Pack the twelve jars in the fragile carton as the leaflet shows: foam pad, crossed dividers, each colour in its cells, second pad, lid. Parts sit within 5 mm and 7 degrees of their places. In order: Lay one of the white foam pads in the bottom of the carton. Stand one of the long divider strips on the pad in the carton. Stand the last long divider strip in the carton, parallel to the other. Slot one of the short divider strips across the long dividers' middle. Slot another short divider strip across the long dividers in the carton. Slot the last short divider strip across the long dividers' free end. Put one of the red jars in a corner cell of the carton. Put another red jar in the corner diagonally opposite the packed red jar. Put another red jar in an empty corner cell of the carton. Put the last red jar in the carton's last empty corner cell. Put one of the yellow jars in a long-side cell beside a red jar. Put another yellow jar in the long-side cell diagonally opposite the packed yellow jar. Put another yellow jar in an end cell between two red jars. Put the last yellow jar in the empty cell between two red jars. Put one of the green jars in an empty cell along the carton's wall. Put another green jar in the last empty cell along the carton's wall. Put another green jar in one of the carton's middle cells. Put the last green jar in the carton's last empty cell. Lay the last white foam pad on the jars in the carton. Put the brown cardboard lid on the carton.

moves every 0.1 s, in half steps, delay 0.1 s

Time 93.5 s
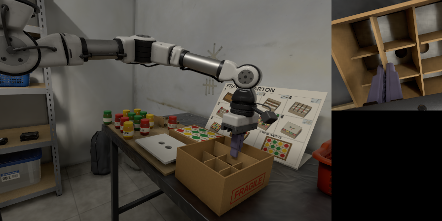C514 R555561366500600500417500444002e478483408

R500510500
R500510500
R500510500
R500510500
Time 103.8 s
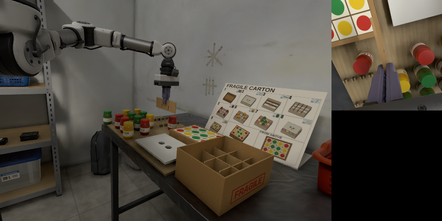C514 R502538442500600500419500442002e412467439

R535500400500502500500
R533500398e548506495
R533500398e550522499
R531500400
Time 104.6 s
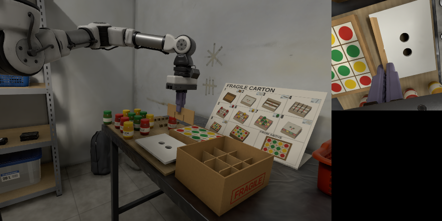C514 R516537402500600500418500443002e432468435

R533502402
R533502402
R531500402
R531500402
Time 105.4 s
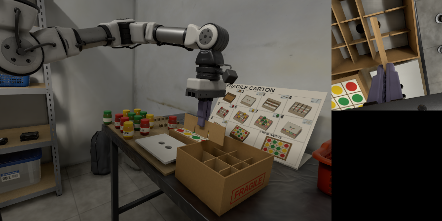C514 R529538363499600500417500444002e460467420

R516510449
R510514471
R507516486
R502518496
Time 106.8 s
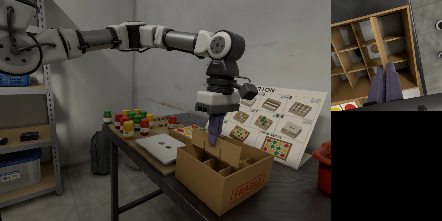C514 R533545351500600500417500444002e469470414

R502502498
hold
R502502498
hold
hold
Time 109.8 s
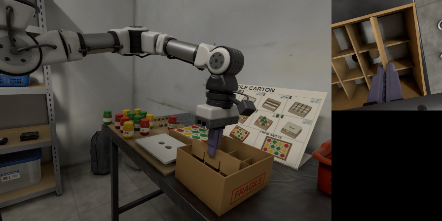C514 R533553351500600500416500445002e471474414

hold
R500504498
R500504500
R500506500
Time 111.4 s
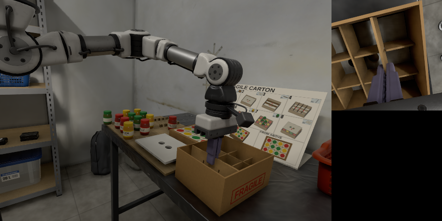C514 R533559351500600500417500444002e472478413

R500510498
R500508500
R500508500
R500508500
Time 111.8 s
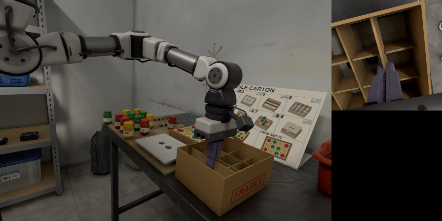C514 R533561351500600500417500444002e473479413

R500508500
R500508500
R500510502
R500510502
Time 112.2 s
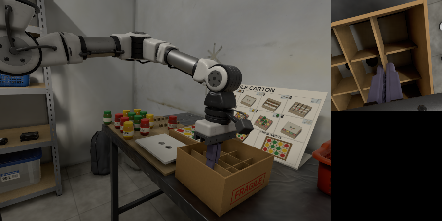C514 R533563351500600500417500444002e473479413

R500510500
R500510500
R500512500
R500510500
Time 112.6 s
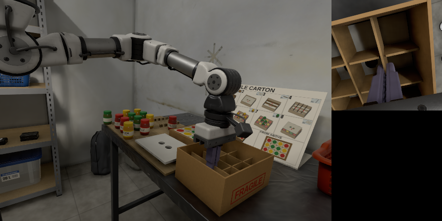C514 R533565351500600500417500444002e473480413

R500508498
R502506498
hold
hold
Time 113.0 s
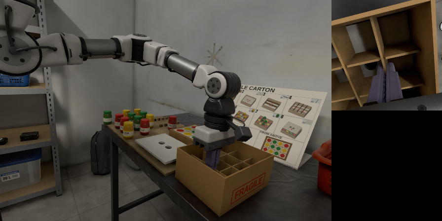C514 R533566350500600500417500444002e474481413

hold
R500500502500500500516
hold
hold
hold
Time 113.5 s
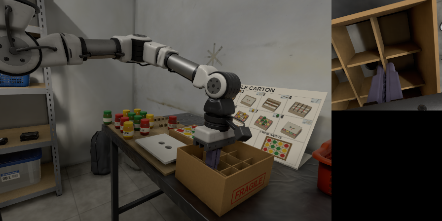C514 R533566351500600500417500444002e473482413

hold
hold
hold
hold
R500492500
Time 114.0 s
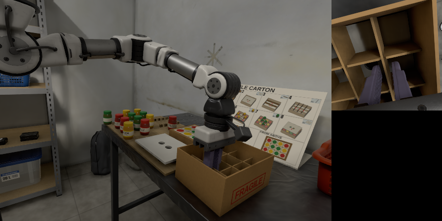C514 R533566351500600500417500444018e474482413

R500482500
R500470500
R498462500
R498454500
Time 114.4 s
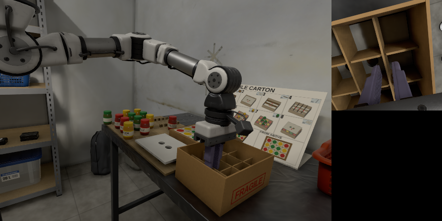C514 R533562351500600500417500444018e473480413

R500446500
R500432502
R497422508
R484434525500506500500
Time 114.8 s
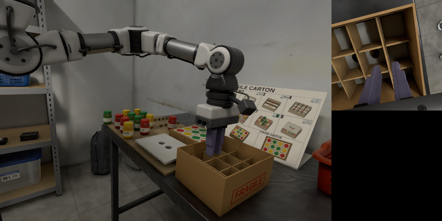C514 R533550351500600500417500445018e471474414

R469456548500512500536
R455480573500518500500
R446496589500522500500
R441506594500526500500
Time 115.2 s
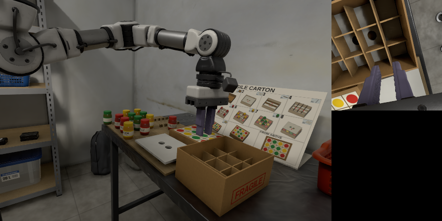C514 R526542362500600500412500452027e462469420

R441508596500526502500
R441504596502524502500
R441502596502524500500
R441500594500524500500
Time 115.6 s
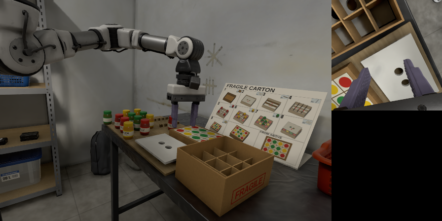C514 R514543381500600500405500469054e444469431

R442500592500524502500
R440500590500524502500
R440502590500524500500
R442504592500524500500
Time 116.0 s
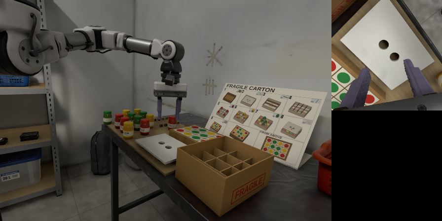C514 R502543399500600500401500485054e424471438

R444506592502524500500
R443506594502526502500
R441504596500526502500
R439502596500524500500
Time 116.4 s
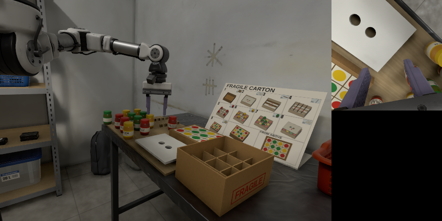C514 R491544418500600500400500503054e406473440

R442504588500522500500
R455510569502518500500
R471518548502512500500
R482526527500508500500
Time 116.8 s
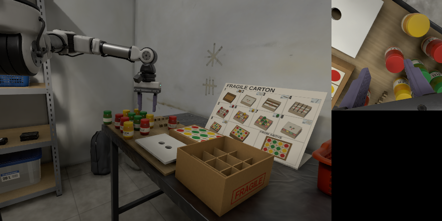C514 R480546434500600500401500517054e391476440

R489530515
R495528508
R498522504
R498514500
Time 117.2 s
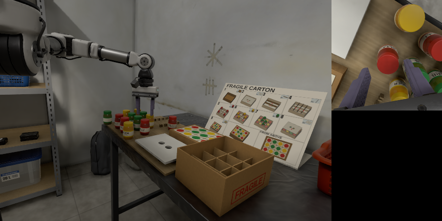C514 R478551437500600500402500519054e388479440

hold
R500500500
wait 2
R502504500
R502510500
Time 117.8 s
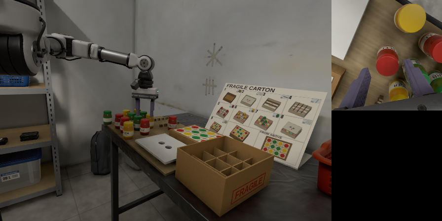C514 R478552437500600500402500519054e388480440

R502518500
R500524500
R500526500
R500522502
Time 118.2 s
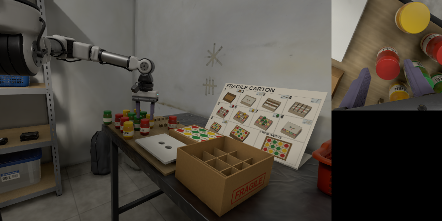C514 R478556437500600500402500519054e389482440

R500518502
R500514500
hold
hold
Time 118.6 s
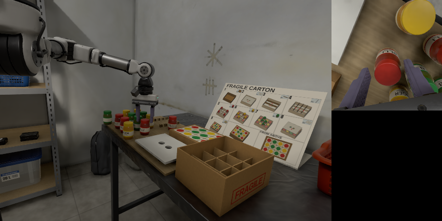C514 R478560437500600500402500519054e389483441

hold
R498500500500500500460
R498500500500500500460
R500500500500500500460
hold
R500500500500500500460
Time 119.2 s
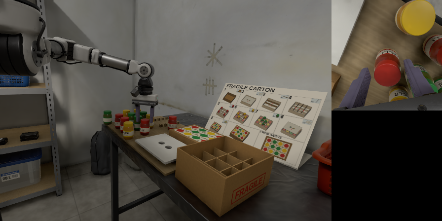C514 R478560437500600500402500519050e389484441

R500500500500500500490
R500500500500500500490
R500500500500500502490
hold
hold
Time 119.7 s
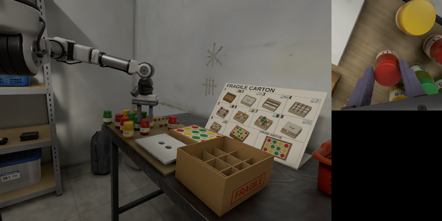C514 R478560437500600500402500519040e389484441

hold
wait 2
R500494500
R500486500
R500478502
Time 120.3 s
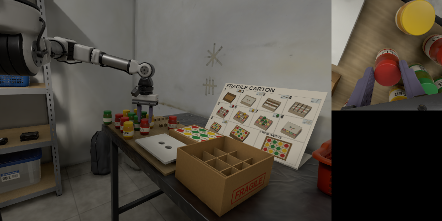C514 R478559437500600500402500519040e389483441

R500474500
R500464500
R502454498
R502440500
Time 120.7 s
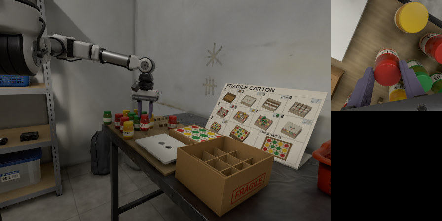C514 R478553437500600500402500519040e389481440

R502430502
R500422502
R500420500
R509428493
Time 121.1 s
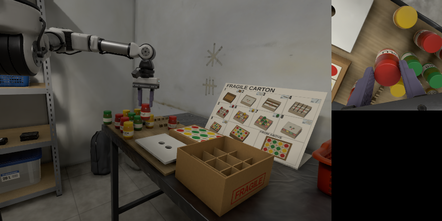C514 R478539437500600500402500519040e388474439

R521442481
R543464463
R562482448
R574496437
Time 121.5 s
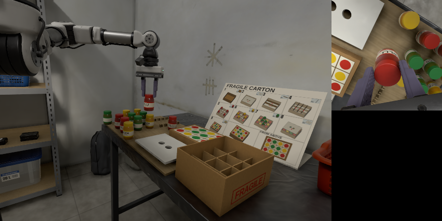C514 R484529432499600500402500519040e392468438

R579502435
R581504433
R583502433
R583500433
